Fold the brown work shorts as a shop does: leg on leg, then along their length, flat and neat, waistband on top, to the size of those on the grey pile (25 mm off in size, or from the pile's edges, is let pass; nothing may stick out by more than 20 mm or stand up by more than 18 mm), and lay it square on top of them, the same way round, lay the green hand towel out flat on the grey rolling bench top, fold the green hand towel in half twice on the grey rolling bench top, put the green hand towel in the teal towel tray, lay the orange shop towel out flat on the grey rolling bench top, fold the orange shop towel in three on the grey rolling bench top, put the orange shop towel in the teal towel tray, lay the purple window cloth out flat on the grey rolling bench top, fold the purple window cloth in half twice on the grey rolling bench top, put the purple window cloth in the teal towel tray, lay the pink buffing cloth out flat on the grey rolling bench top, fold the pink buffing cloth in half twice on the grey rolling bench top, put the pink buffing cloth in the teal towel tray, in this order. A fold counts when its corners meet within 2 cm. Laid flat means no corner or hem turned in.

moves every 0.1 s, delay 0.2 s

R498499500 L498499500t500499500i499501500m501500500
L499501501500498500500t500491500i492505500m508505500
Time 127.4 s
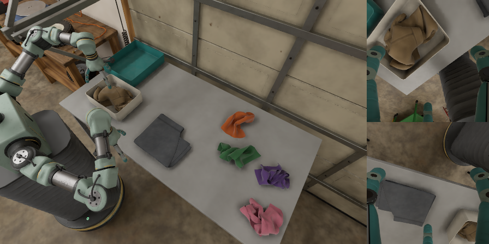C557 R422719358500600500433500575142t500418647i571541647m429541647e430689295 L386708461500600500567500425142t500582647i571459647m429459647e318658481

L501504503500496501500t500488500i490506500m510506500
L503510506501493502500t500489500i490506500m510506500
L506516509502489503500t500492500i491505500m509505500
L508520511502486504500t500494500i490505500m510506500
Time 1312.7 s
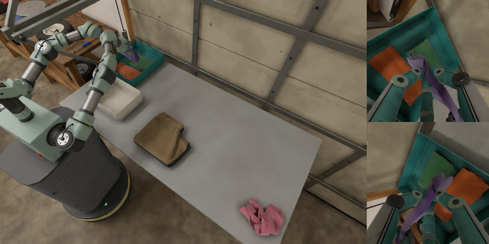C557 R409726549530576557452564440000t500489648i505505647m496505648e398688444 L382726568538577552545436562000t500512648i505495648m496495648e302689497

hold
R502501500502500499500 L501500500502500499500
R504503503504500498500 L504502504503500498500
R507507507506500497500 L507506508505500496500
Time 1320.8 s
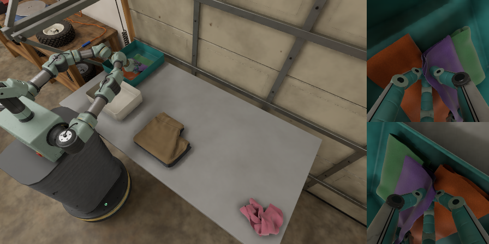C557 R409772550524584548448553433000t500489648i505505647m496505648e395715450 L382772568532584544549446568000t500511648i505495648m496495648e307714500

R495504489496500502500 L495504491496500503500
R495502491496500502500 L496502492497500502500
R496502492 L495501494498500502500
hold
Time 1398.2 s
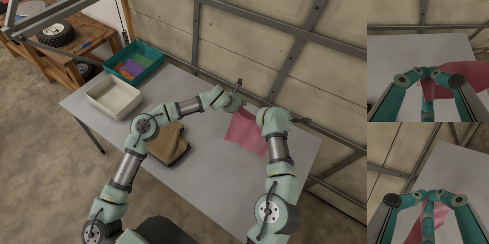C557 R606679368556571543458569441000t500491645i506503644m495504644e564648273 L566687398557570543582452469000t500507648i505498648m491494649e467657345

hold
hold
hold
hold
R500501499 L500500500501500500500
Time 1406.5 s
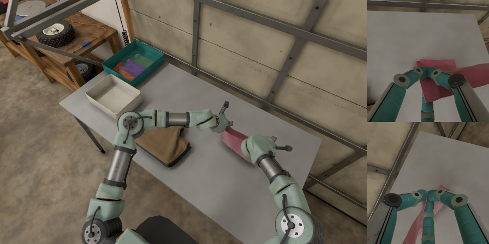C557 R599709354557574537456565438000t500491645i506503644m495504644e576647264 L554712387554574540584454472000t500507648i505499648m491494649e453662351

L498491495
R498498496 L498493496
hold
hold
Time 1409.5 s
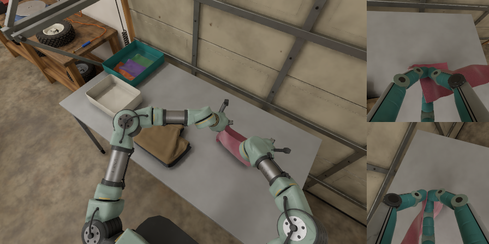C557 R596709351556575536455564438000t500491645i506503644m495504644e576646262 L552706383553575539584454473000t500507648i505499648m491494649e450659350

R495510491498500501500 L496519495498500501500
R495512489498500502500 L495522494498500501500
R495513489498500502500 L494523492498500502500
R495512489498500502500 L493523491498500502500
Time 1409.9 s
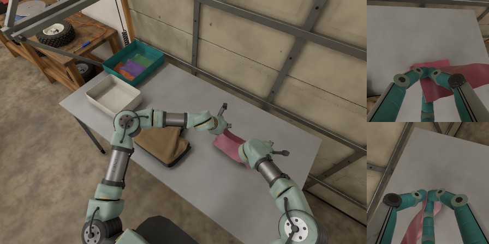C557 R595713349554576535454562436000t500491645i506503644m495504644e577646262 L551713382553577537585454474000t500507648i505499648m491494649e450662352

R494513490498500501500 L493522489
R493514489498500501500 L493523488498500501500
R492515489498500501500 L493522488498500501500
R492514488498500502500 L492521489498500502500
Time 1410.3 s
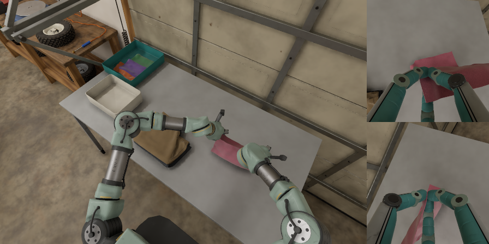C557 R593718345553578533453560435000t500491645i506503644m495504644e578647261 L549722379551578535586455475000t500507648i505499648m491494649e448665353

R492515488498500502500 L492521489498500502500
R492516487498500502500 L492521488498500502500
R491517486497500502500 L491521488498500502500
R490517486497500502500 L490521488497500502500
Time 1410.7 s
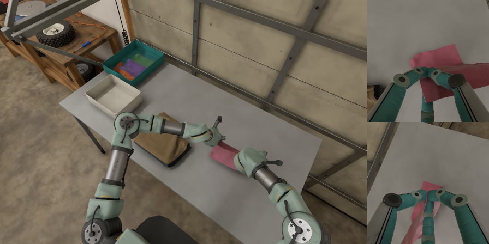C557 R591723342552580531452557434000t500491645i506503644m495504644e580648261 L546729376550580533587456476000t500507648i505499648m491494649e448668354

R489517485497500502500 L490521487e499508502
R488518485 L490520485497500501500
R488519484498500502500 L491518484498500502500
R489519484498500502500 L491517485498500502500
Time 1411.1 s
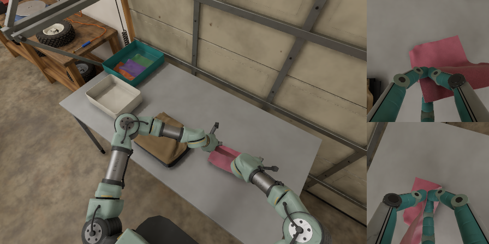C557 R587730337550582529451554432000t500491645i506503644m495504644e581650261 L543738371548582531588457477000t500507648i505499648m491494649e446671355

R489518484498500502500 L491517485498500502500
R489517484498500502500 L490517484498500502500
R488517484498500502500 L489517484498500502500
R488517483497500502500 L489518484498500502500
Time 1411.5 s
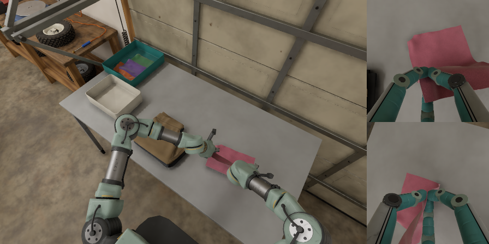C557 R582738331548584527450551430000t500491645i506503644m495504644e582653261 L539746365546584528589459479000t500507648i505499648m491494649e445674356

R489517483 L489518485497500501500
R489517483498500502500 L490518485497500501500
R489518484498500502500 L490517486498500501500
R489519484498500502500 L490518486498501502500
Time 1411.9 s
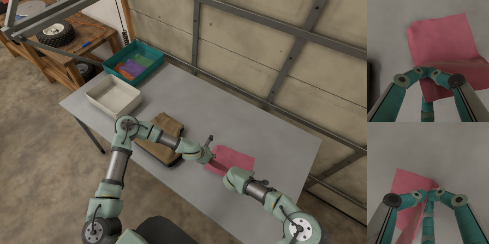C557 R578745325546585524449548429000t500491645i506503644m495504644e583655262 L535752360544586525589460480000t500507648i505499648m491494649e444678356

R489519485498500502500 L490518486498500502500
R489518484498500502500 L490518486498500502500
R489517484498500502500 L490517486498500502500
R489517484498500502500 L490516487498500502500
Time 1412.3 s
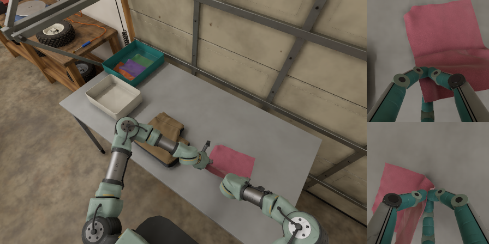C557 R574752320544587522448544427000t500491645i506503644m495504644e584659263 L532760355543588523590461481000t500507648i506499648m491494649e443682357

R489517483498500502500 L490515486498500502500
R489517483498499502500 L489514485498500501500
R490515485499499502500 L490512485498500501500e501506500
R490513486499500502500e501509503 L490511486498500501500
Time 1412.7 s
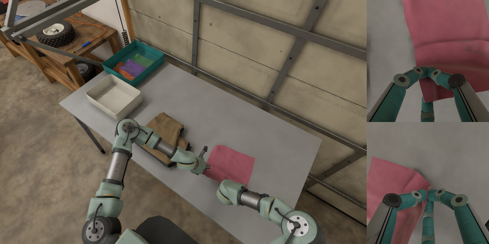C557 R570759314542589520447541426000t500491645i506503644m495504644e585663264 L528766350541589521591463482000t500507648i506499648m491494649e443685357

R491512486499500502500 L491510486498500502500
R491511486499500502500 L492510487
R490512486499499502500 L492510487498500501500
R490512485499500502500 L492510488498500501500
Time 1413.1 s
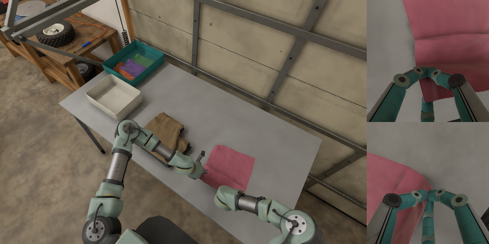C557 R567764309539590519446539425000t500491645i506503644m495504644e586665265 L525770346539590519592464483000t500507648i506499648m491494649e442687358

R490512485498500503500 L491508488
R490513486 L491508488498500502500
R490512486499499503500 L491507488
R490512485499499502500 L492507488498500502500
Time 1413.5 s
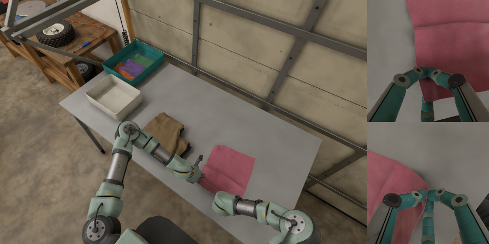C557 R564768305537591517445536425000t500491645i506503644m495504644e586668265 L522774342538591517592464483000t500507648i506499648m491494649e442689358

R491509486499499503500 L493507488
R492509487 L494506489498500501500
R492508489499499503500 L494504489498500501500
R492507489500499503500 L493503490498500502500
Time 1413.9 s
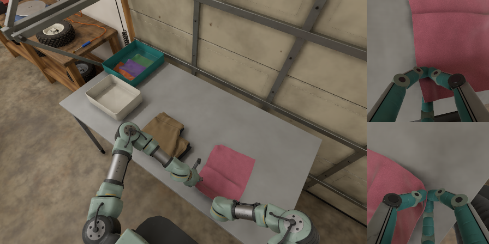C557 R560773300534593516445533424000t500491645i506503644m495504644e587673266 L519777338536592514593466484000t500507648i506499648m491494649e441692358

R492506488500499503500e503506499 L493503490
R492506487500500503500 L494503490499500502500
R492506487499499503500 L494503489498500501500
R491506487499500503500 L493502489498500501500
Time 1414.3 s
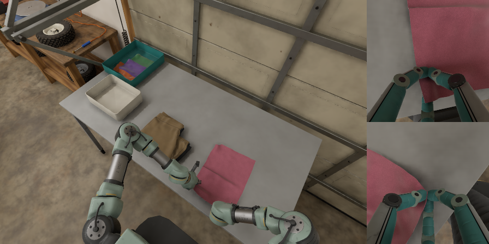C557 R557776296530594516445531423000t500491645i506503644m495504644e588675266 L517778335535593513593467485000t500507648i506499648m491494649e441693358

R492505488500499503500 L492502490498500501500
R492504489500499503500 L493500490
R494503489 L493500490
R494502490500500502500 L494500490
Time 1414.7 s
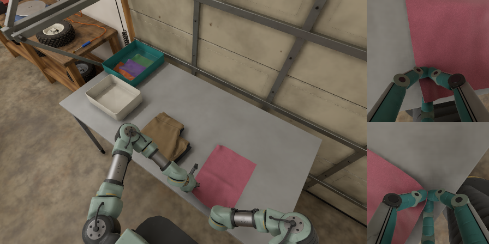C557 R554779292526595516444529422000t500491645i506503644m495504644e590678265 L514780331534594510594468486000t500507648i506499648m491494649e441694358

R496501492501500502500 L495500492499500501500
R496500494 L497500494
L498499496
hold
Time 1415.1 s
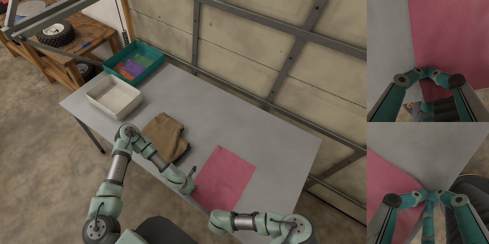C557 R552780289524596517444528422000t500491645i506503644m495504644e591680264 L513780328533594509594469486000t500506648i506499648m491494649e440695358

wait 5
L500499500
hold
hold
L500499499
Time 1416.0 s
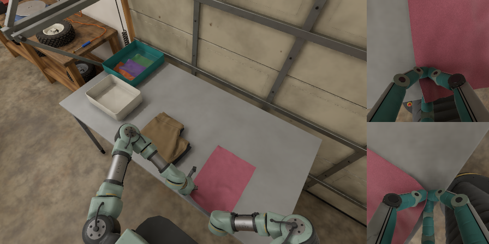C557 R552780289524596517444528422000t500491645i506503644m495504644e591680264 L513780328533594509594469486000t500506648i506499648m491494649e440695358

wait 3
Rt500503498i495498497m504497497 Lt500490494i488505492m515510491
R500498498t500496500i503503500m496502500 L500498498t500502497i499499496m503503495
Rt500487501i513508502m486507502 Lt500515498i512491498m491496497
R500498498t500485502i516510503m484509503 L499498498t500518499i516488499m486493498
R500498498t500488502 L499498498t500517501i517488501m485492500
R499498497i507504501m493504501 L498498498t500508501i510494501m491495501
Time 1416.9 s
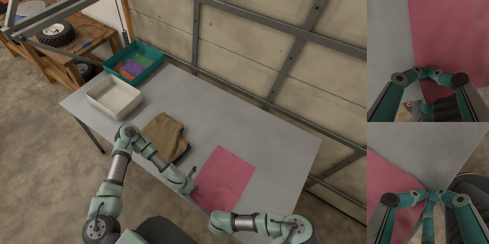C557 R552779288524596517444528422015t500483645i512507645m488507645e591680264 L513780328533594509594469486010t500514646i510495645m489493646e441695358

L498498498m497498500
L498499497
R498499497 L497499495
R497500496 L495499493
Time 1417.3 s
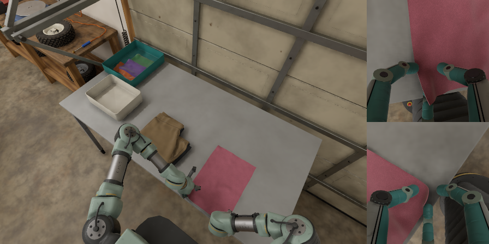C557 R552779288524596517444528422035t500474647i522513647m478513646e591680264 L512780328533594509594469486036t500526647i523487646m477487647e440695358

R496500494 L494499492
R496500494 L494499492
R496499494 L495499492e502499500
R496499495 L495499492
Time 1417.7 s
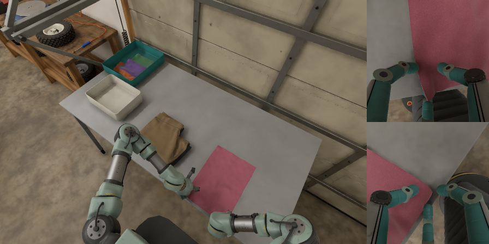C557 R551779287524596517444528422036t500474647i522513647m478513646e591680265 L511780326533594509594469486036t500526647i523487646m478487646e440695358

R495500495e498500503 L495498492
R495500494 L494499491
R495500493 L493499491
R495500493 L492499490
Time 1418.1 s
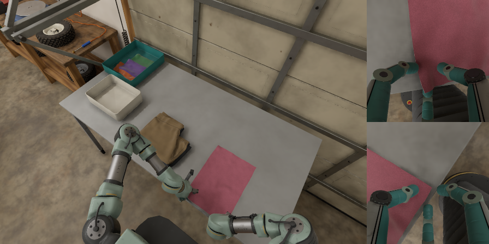C557 R550780285524596517444528422036t500474647i522513647m478513646e590680266 L509779323533594509594469486036t500526647i523487646m478487646e440695358

R496500493 L493499491
R497500494 L495499492
L497499495
hold
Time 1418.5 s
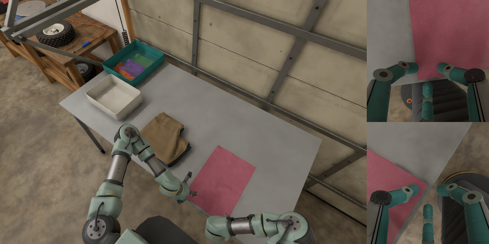C557 R548780283524596516444528422036t500474647i522513647m478513646e589681266 L507780320533594509594469486036t500526647i523487646m478487646e440696358

hold
hold
B496500500
B485500500
B469500500
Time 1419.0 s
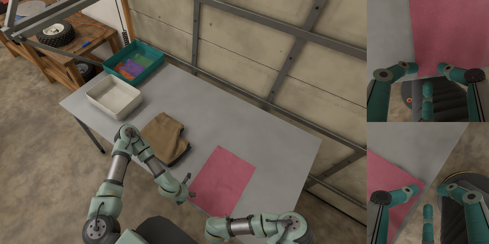C557 R548780283524596517444528422036t500474647i522513647m478513646e589682266 L506780319533594509594469486036t500526647i523487646m478487646e440696357

R497497495501500500500 B454500500
R496496494 L496496493 B445500500
B443500500
B448500500
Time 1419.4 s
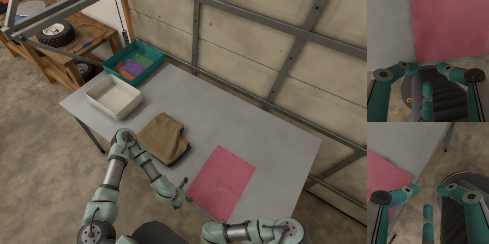C557 R540780272524596516444527422036t500474647i522513647m478513646e579682253 L498780309533594509594469486036t500526647i523487646m478487646e430696344

B459500500
B474501500
hold
hold
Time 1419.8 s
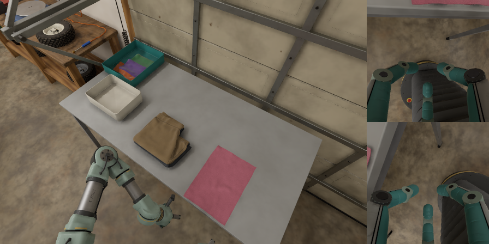C557 R528780254524595517444528422036t500474647i522513647m478513646e569682238 L486779291533594510594468486036t500526647i523487646m478487646e420696330

hold
hold
hold
hold
